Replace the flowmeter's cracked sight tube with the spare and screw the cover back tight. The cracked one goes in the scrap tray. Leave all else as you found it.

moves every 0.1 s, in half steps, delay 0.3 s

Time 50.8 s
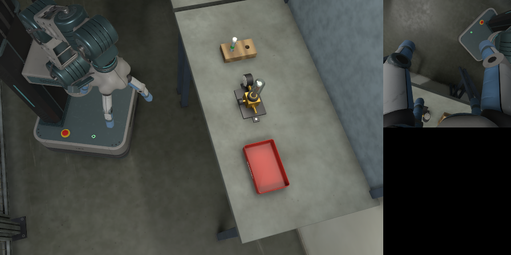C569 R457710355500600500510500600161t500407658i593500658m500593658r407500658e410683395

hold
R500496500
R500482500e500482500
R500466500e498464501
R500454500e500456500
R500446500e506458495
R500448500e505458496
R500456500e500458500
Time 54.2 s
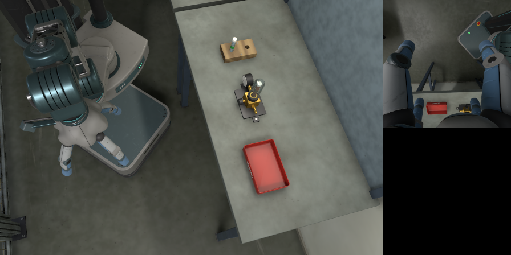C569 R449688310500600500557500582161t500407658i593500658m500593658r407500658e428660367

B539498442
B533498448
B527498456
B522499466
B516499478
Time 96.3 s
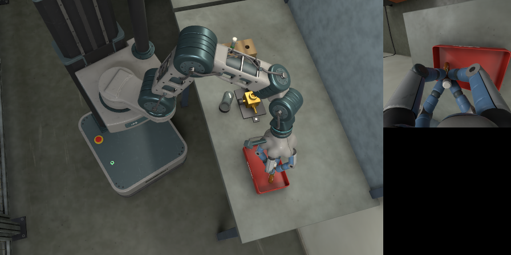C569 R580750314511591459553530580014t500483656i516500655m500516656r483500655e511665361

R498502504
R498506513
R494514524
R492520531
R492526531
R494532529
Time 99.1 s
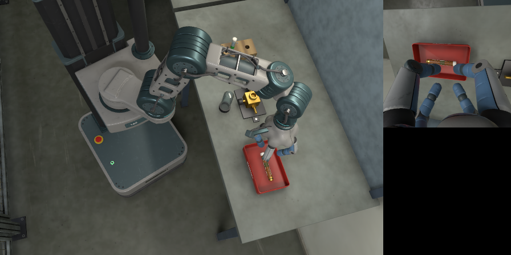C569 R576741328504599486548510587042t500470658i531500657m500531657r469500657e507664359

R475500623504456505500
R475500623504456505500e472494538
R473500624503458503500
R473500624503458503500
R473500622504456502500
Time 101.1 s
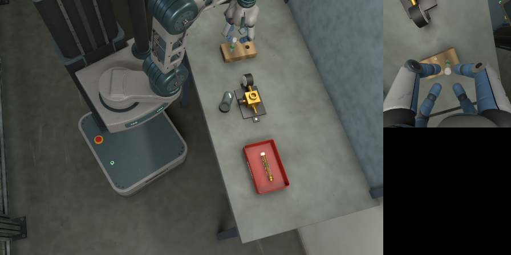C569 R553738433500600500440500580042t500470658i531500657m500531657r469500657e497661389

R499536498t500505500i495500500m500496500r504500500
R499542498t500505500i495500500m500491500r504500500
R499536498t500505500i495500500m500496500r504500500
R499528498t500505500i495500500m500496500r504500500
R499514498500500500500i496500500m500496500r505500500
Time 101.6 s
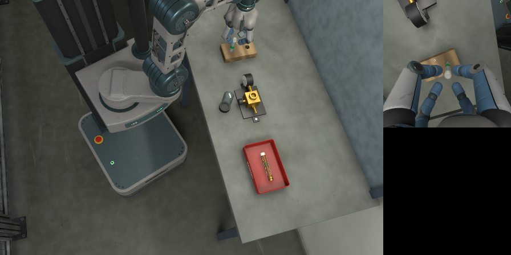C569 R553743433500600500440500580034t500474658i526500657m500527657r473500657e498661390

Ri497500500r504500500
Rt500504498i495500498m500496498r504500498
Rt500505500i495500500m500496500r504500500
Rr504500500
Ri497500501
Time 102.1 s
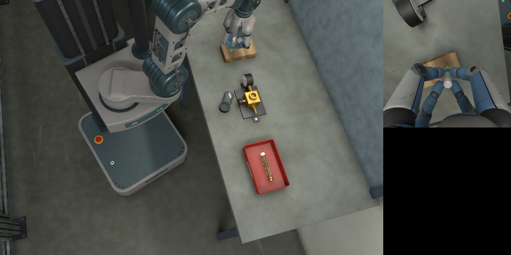C569 R553749433500600500440500580021t500480658i520500657m500520657r479500657e499661390

Rt500499500i501500500m500502500r504500500
Rt500505498i493500497m500494497r505500498
Rt500509495i487500493m500487493r511500494
hold
hold
Rm500489495
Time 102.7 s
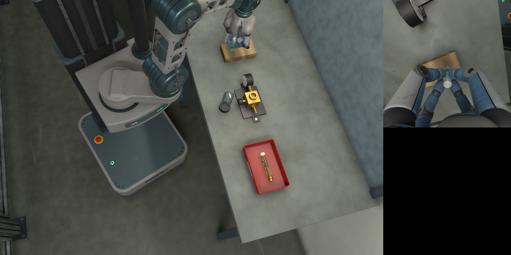C569 R553749433500600500440500580014t500485658i516500658m500518657r484500657e499661390

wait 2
R500486500
R500468500
R499442498
R502424493
R509424471i487500493m500488494r511500494
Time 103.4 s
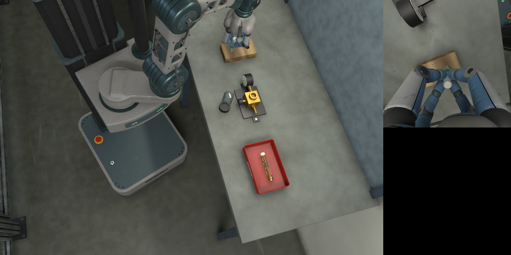C569 R553748433500600500440500580011t500486657i515500657m500516657r485500656e499661390

R517438443t500509496i486500492m500486493r513500493e486498481
R524462418t500510495i484500491m500484492r514500492
R529486406i483500490m500484491r515500491
R532498397
R531500396r515500492
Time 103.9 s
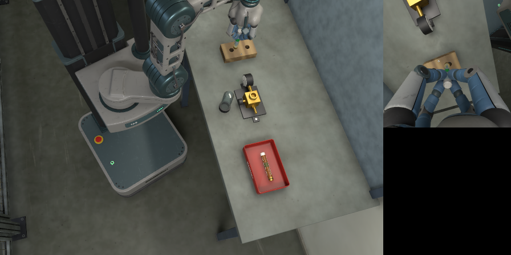C569 R555731426500600500440500580011t500486657i514500657m500516657r485500656e495660386

R530500397
R531500399
R531502401
R527506410
R518514439
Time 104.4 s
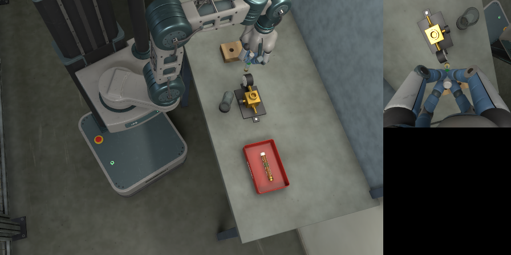C569 R563729400500600501439499580011t500486657i514500657m500516656r485500656e495660377

R509520471
R502516490t500508495i486500492m500487493r512500493
Rt500507497i489500494m500490495r510500495
hold
hold
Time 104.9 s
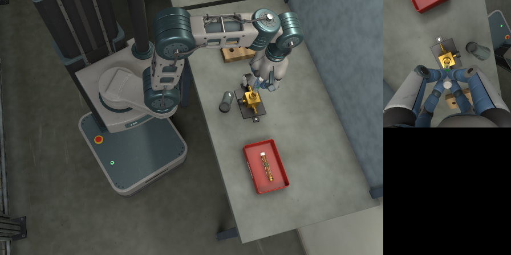C569 R569732380500600501440499580011t500486657i514500657m500516656r485500656e498661371

Ri488500494r510500495
hold
R500500500
R499504498
R499508498
R499510498
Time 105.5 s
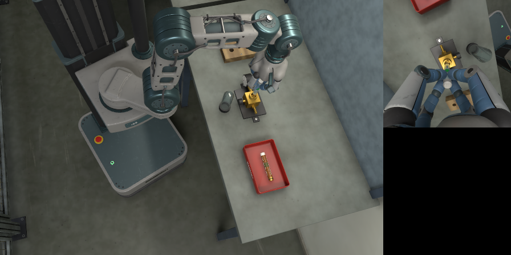C569 R569733380500600500440500580011t500486657i515500657m500516657r485500656e498661371

R500512500
R500512500
R500512500
R500510500
R500510500
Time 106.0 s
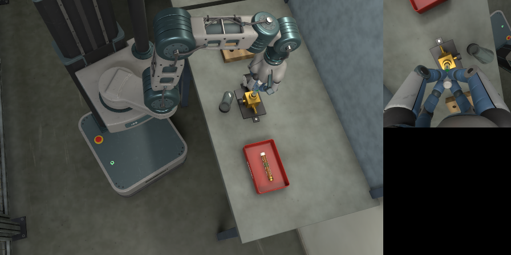C569 R569735380500600500440500580011t500486657i515500657m500516657r485500656e498661370

R500510500
R500500500
Rt500508496i486500493m501487494r512500494
Rm501487494
Rm501488494
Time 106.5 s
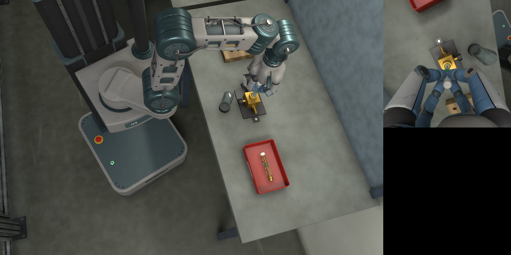C569 R569737380500600500440500580011t500486657i514500657m500516656r485500656e498661370

Rm501487494
hold
Ri487500493m501488494r511500494
R499500498t500504498i494500497m500494497r505500497
Rt500499500i501500500m500501500r499500500
Rt500497500i502500500m500502500r498500500
Rt500496500i504500500m500504500r496500500
Rt500491500i508500500m500508500r492500500
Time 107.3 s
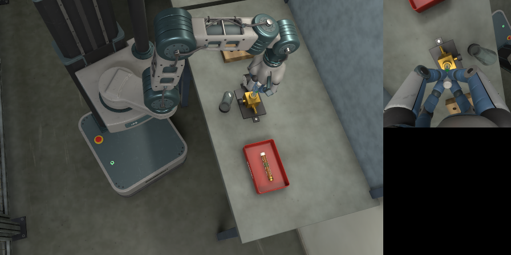C569 R569737380500600500440500580012t500486657i515500657m500517657r484500656e498661370

Rt500493500
Rm500503500r496500500
Rr499500500
Rr500500501
hold
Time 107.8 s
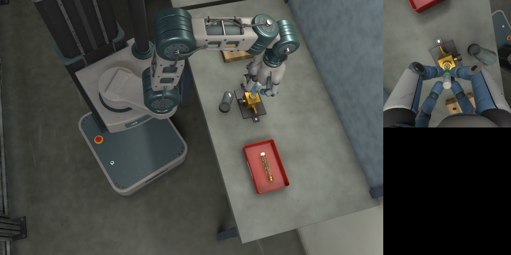C569 R569737380500600500440500580029t500477657i523500657m500524657r476500657e498661370

hold
R500488500t500492500i508500500m500508500r492500500
R500472500t500487500i513500500m500513500r488500500
R496452498i511500500
R487440498500498500500
R460454490500494500500
R430480484500492500500
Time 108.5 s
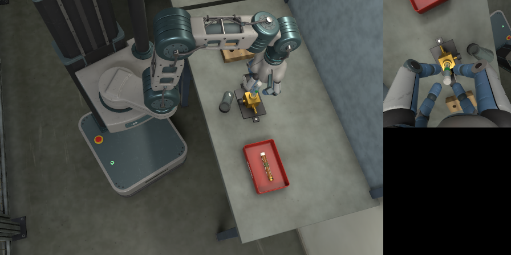C569 R569733380500600500440500580046t500467657i532500657m500532657r468500657e498661370

R416498480498490501500
R418510482500490503500
R432532485501492502500
R450548488501494502500
R473546494
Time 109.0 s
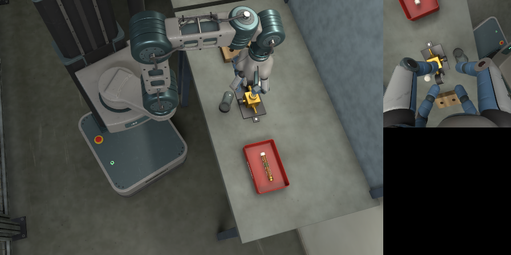C569 R554726376501600500435501576054t500464657i536500657m500537657r464500657e484660367

R490534498498498501500
R497518500
hold
hold
hold
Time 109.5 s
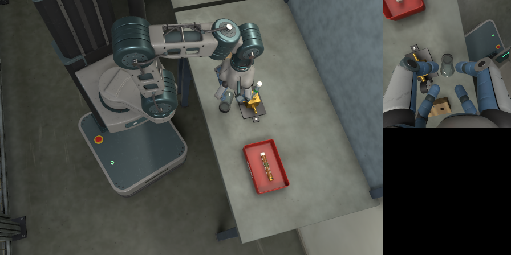C569 R545736374500600500432500573054t500464657i536500657m500537657r464500657e474661363

R500514500t500504500i496500500m500496500r504500500
R502532499
R502552499r503500500
R500564500t500504499i492500498m500493498r508500497
R500558500t500503500i496500500m500497500r504500500
R502540499t500503501m500497501
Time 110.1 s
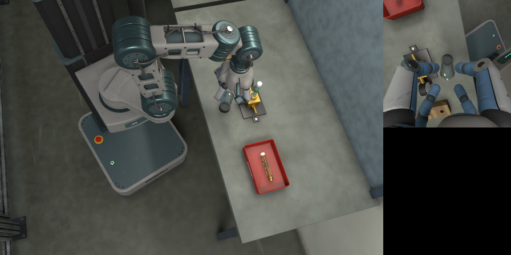C569 R545740374500600500432500573049t500466657i534500657m500534657r466500657e475661363

R500520500t500501500i498500500m500499500r501500500
Rt500511496i483500493m500484494r516500493
R500500500t500501500i500500501m500500501r501500500
Rt500505499i493500498m500493498r508500498
Rt500512495i480500490m500480490r521500490
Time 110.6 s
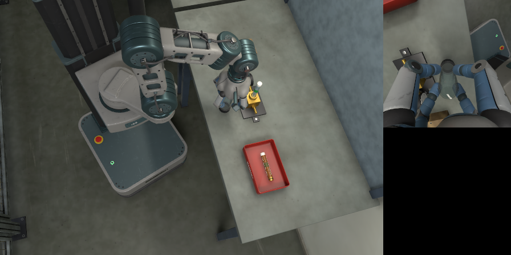C569 R545752374500600500432500573040t500470657i529500657m500530657r471500657e479660364

Rt500521488i467500479m500467480r533500480
Ri467500479m500468480r533500479
Ri468500480r532500480
Rt500518490m500469481
hold
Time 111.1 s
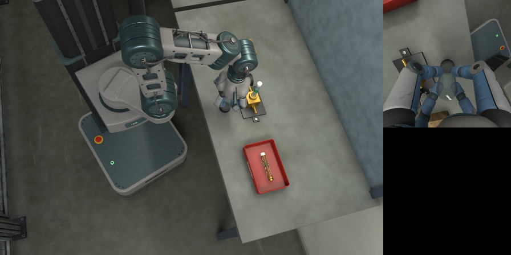C569 R545752374500600500432500573030t500476655i524500656m500525655r476500656e479660364

hold
R500488500
R500470500
R500446500
R500424500
R497410500e481504506
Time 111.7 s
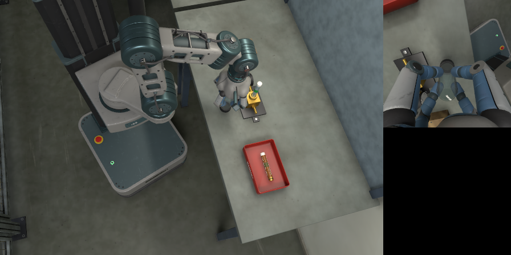C569 R545750374500600500432500573029t500477654i524500655m500524655r476500655e478661364

R500404500
R501402502
R506404500
R524414506501498502500
R545430512501496502500
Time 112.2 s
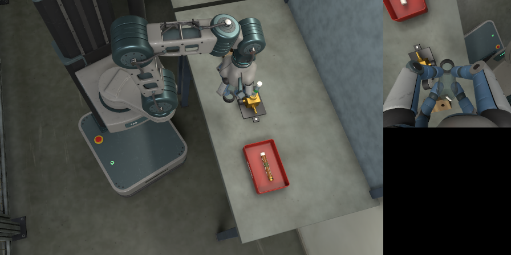C569 R545728374501600500432501573029t500477654i524500655m500524655r476500655e473661364

R564458516498494501500
R575482519498494501500
R580496518500494500500
R574504518500494500500
R550514512500496500500
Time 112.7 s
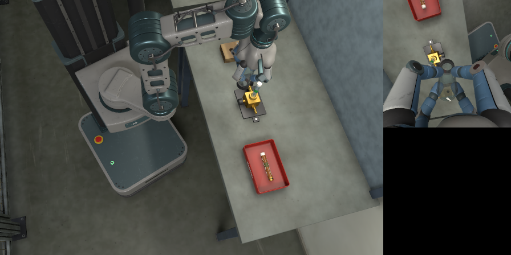C569 R556710376500600500429500571029t500477654i524500655m500524655r476500655e483660367

R527520506
R508514501500498497500
hold
hold
hold
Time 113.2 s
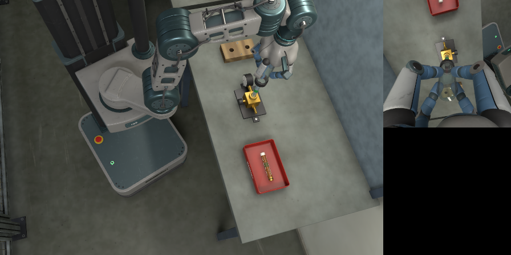C569 R569713380499600500427500568029t500477654i524500655m500524655r476500655e499661370

R498512501
R498526501t500518491r533500479
R500534500e500504473
R500538500e502506463
R497540497e499504474
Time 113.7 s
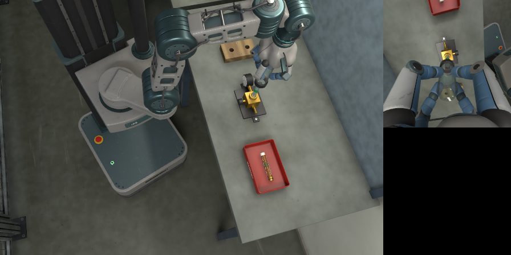C569 R569715380500600500426500568029t500477654i524500655m500524655r476500655e499661370

R498540501500488500500
R500540500500468500500
R500538497500452500500
R500532500502440499500
R498528501502434499500
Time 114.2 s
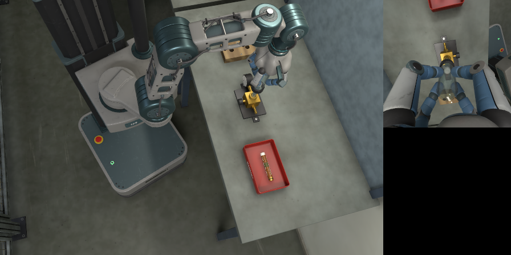C569 R569725380500600500422500563029t500477655i524500655m500524655r476500655e499662365

R499528498500434500500
R500524500500446500500
R501516502500460500500
R500508500500476500500
R499504498
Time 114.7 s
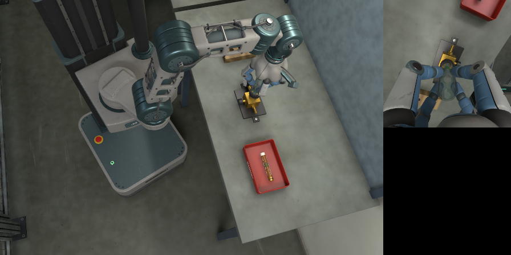C569 R569734380500600500401500511029t500477655i524500655m500524655r476500655e499663363

hold
hold
hold
R500500500
R500502500
R498506501t500517492
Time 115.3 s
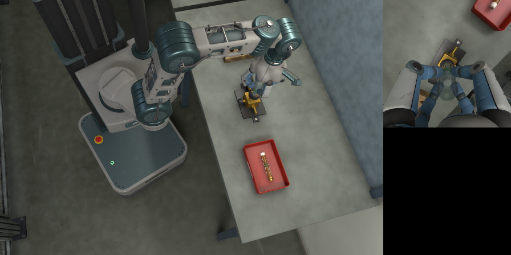C569 R569736380500600500400500496029t500477655i524500655m500524655r476500655e500663363

R498510501
R500512500
R502510499
R499510498
R499510498
R500508500
